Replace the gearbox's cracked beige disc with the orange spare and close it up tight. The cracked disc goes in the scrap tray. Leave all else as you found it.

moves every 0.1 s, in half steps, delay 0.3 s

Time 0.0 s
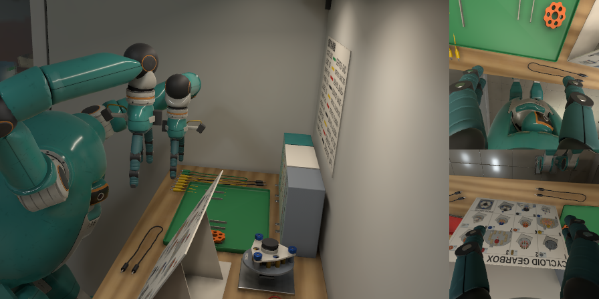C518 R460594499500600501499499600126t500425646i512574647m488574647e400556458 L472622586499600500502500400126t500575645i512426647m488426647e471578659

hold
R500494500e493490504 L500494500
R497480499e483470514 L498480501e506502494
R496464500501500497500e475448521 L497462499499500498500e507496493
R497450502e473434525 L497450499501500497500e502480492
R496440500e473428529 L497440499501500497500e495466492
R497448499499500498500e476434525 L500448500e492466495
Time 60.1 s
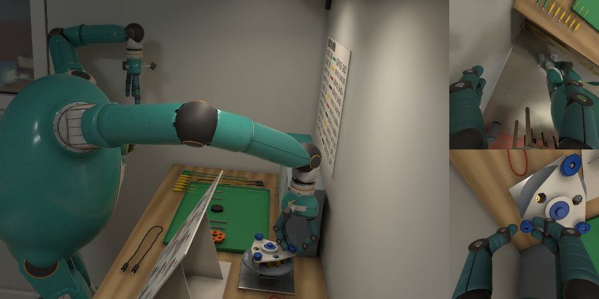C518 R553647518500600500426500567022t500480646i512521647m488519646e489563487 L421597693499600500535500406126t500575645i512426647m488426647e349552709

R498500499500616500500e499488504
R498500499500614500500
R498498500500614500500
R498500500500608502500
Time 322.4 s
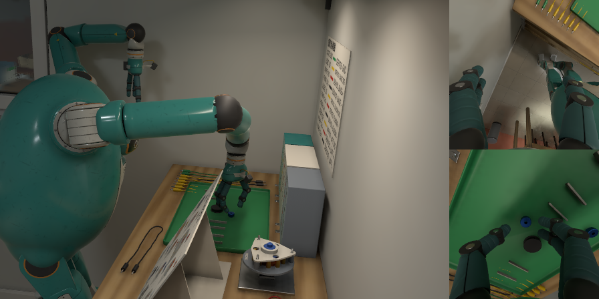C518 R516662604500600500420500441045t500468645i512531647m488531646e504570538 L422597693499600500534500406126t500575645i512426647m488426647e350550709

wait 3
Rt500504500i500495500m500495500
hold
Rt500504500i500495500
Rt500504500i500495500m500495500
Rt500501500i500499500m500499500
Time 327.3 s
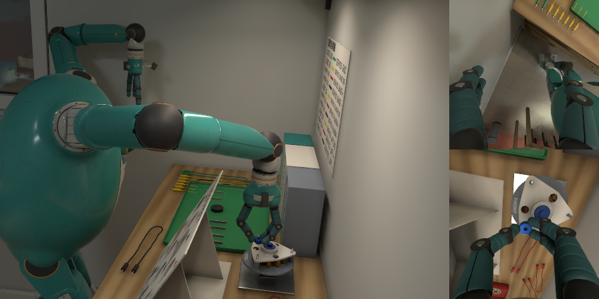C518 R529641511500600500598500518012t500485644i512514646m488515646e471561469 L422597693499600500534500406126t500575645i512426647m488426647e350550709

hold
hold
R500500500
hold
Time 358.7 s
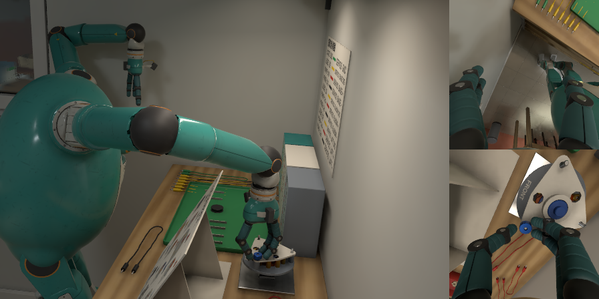C518 R529648507500600500591500542018t500482646i512517647m488518646e471562468 L422597693499600500534500406126t500575645i512426647m488426647e350550709

R500500500500550500500t500500499i500501500m500495500
R498502500500586500500t500508496i500493497m500495498e501494504 Le500500498
R499502502502604500500t500515493i500486495m500490496
R499500504502608500500t500517493i500485495m500489495
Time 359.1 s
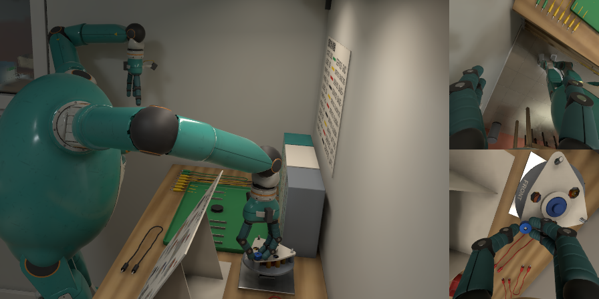C518 R529648507500600499597500524015t500484646i512517647m488515647e471563468 L422597693499600500534500406126t500575645i512426647m488426647e350550709

R501498504500610500500t500517493i500485495m500488495
R501498504500610500500t500519491i500484493m500486494
R502498501500610500500t500519491i500483493
R502498501500606500500m500486494e503494503
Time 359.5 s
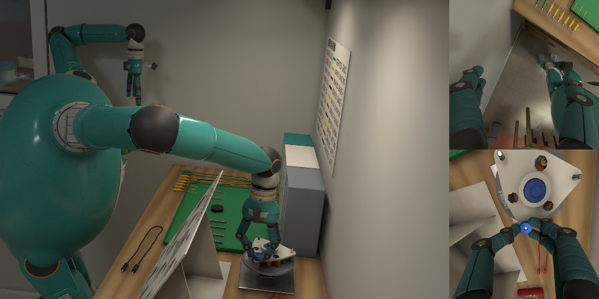C518 R529648508500600500585500447011t500486645i512515647m488514646e471562468 L422597693499600500534500406126t500575645i512426647m488426647e350550709

R502498501500588500500 Le500504502
R502498501500568500500
R502500500500560500500t500517492i500484494m500488495
R502498500500558500500t500519491i500483493m500487495e502492500
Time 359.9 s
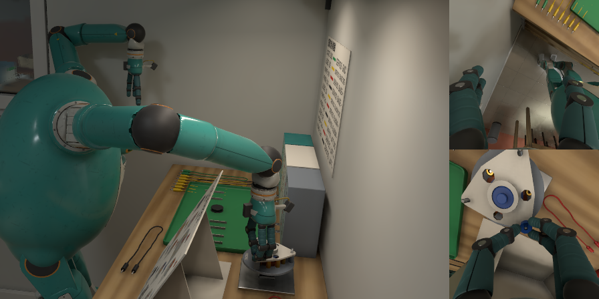C518 R529648508500600500525500403010t500486645i512515647m488513646e472562469 L422597693500600500534500406126t500575645i512426647m488426647e350550709

R502498500500558500500t500514494i500487495m500491497
R502498500500558500500t500513494i500488495
R502500500500558500500t500514494i500487495m500491496
R502498500500558500500t500513494i500488495
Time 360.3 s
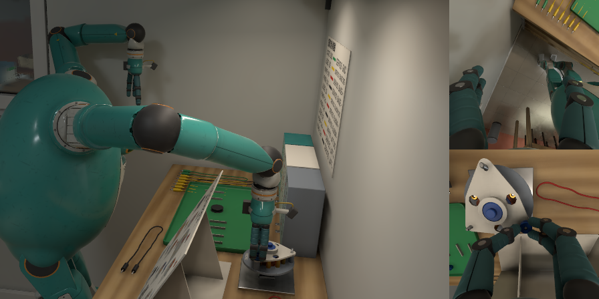C518 R530648508500600500481500402010t500486645i512515646m488513646e472561469 L422597693500600500534500406126t500575645i512426647m488426647e350550709

R502498500500558500500
R502498500500558500500
R500498500500558500500
R500498500500558500500
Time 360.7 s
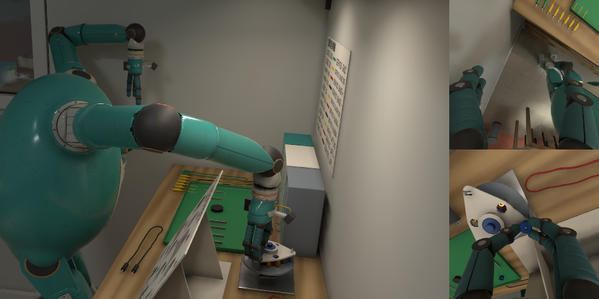C518 R530648508500600500441500419011t500486645i512515646m488513646e472562469 L422597693499600500534500406126t500575645i512426647m488426647e350550709

R500498498500558500500
R500498498500558500500e502494501
R500498498500558500500
R500498500500558500500t500515494i500487495
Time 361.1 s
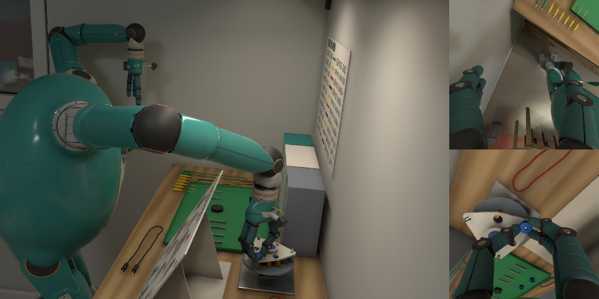C518 R530648508500600500412500452011t500486645i512515646m488513646e472562469 L422597693499600500534500406126t500575645i512426647m488426647e350550709

R500498500500558500500t500514494i500488495
R500498498500558500500
R500498498500558500500
R500498498500558500500
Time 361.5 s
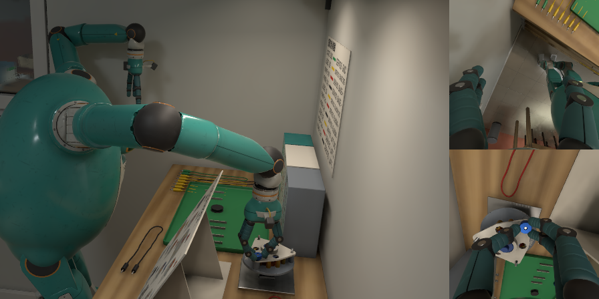C518 R530648508500600500400500494011t500486645i512515646m488513646e472561469 L422597693499600500534500406126t500575645i512426647m488426647e350550709

R500498498500558500500
R500498498500558500500
R498498499500558500500t500515494i500487495
R498498500500558500500t500517492i500485494m500489495e500494502 Le500500498
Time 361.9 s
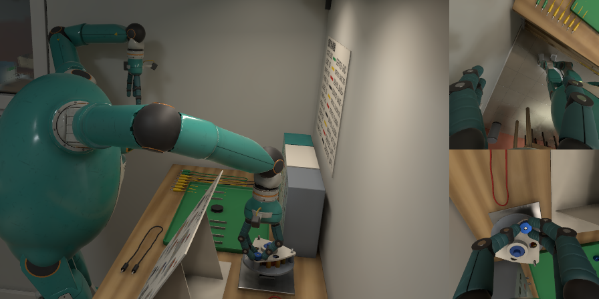C518 R530648508500600500407500537011t500486645i512514646m488513646e472561469 L422597693499600500534500406126t500575645i512426647m488426647e350550709

R498498500500558500500t500519491i500484493m500487494
R498498500500556500500t500520490i500483493
R498498500500544500500
R500500502500482500500i500484493m500487495
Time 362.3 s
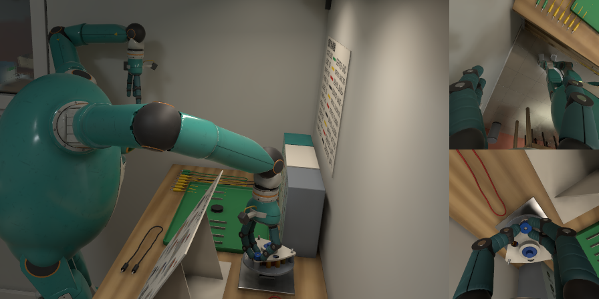C518 R530648507500600500432500573011t500486645i512514646m488513645e472561469 L422598693499600500534500406126t500575645i512426647m488426647e350550709

hold
hold
hold
hold
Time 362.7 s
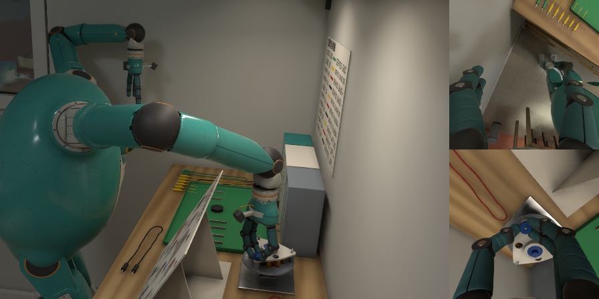C518 R530648507500600500433500575010t500486645i512514646m488513645e472561469 L422597693499600500534500406126t500575645i512426647m488426647e350550709

hold
Rt500511496i500491497m500493498
R500498500t500501500i500499500m500499500
Rt500499500i500501500m500501500
Rt500498500i500502500m500502500
Rt500497499i500503499m500504499
Rt500493500i500507500m500508500
Rt500493500i500508500m500509501
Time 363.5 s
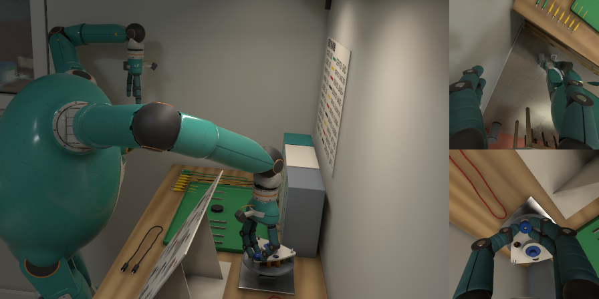C518 R530648507500600500433500574014t500483646i512516647m488514646e472561469 L422597693499600500534500406126t500575645i512426647m488426647e350550709

R500500500i500506500m500506501
Ri500502500
hold
R500494500
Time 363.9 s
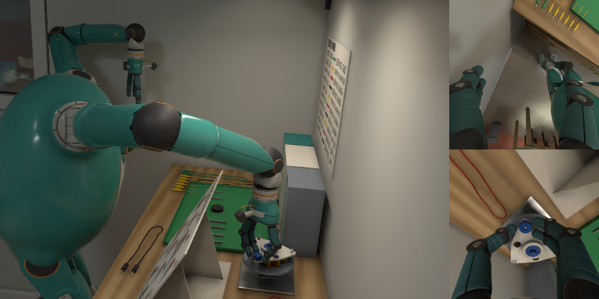C518 R530648507500600500433500575029t500477646i512523647m488522646e472561469 L422597693499600500534500406126t500575645i512426647m488426647e350550709

R500478500
R505470505500498500500
R516472517500494500500
R526478539500484500500
R524486566500466500500
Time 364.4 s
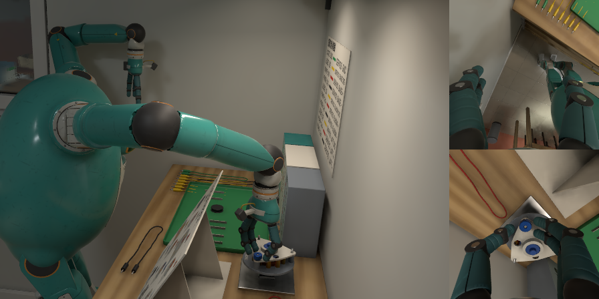C518 R530645508500600500433500574030t500476646i512523646m488523646e471560469 L422597693499600500534500406126t500575645i512426647m488426647e350550709

R510492590500446500500
R485496607498426500500e541494543
R462500614498414500500e537492542
R445504612500408500500e532494540
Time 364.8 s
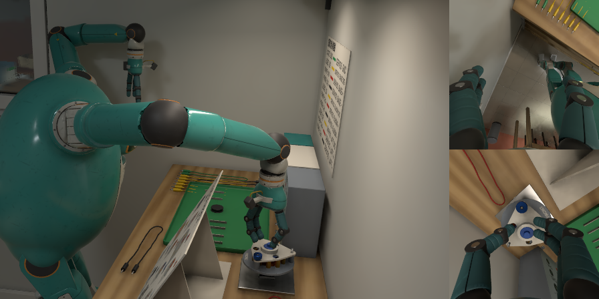C518 R535641518500600500420500561030t500476646i512523646m488523646e479560476 L422597693499600500534500406126t500575645i512426647m488426647e350550709

R433510605500406500500
R424512601500406500500 L500500500
R416520594500408502500
R412524587500410502500
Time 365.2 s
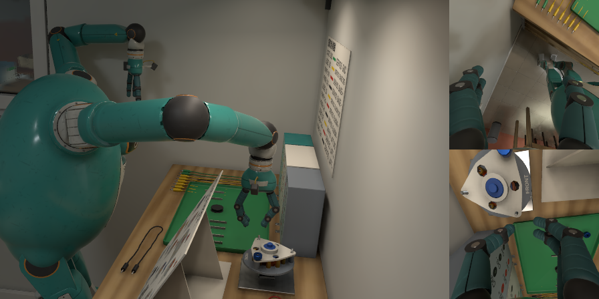C518 R525641543500600499400500499030t500476646i512523646m488523646e486559485 L422597693499600500534500406126t500575645i512426647m488426647e350550709

R406532578500410500500e534510554
R401540565500412500500e532512556
R403548548500420502500e529518553
R410556528500430502500e525528545
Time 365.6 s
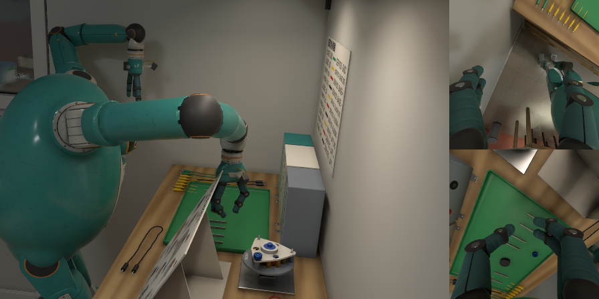C518 R507646563500600499424500435030t500476646i512523646m488523646e494561496 L422598693499600500534500406126t500575645i512426647m488426647e350550709

R424556510500444502500e518532531
R450542496500462500500e510526516
R471526493502480500500
R488514495500492502500
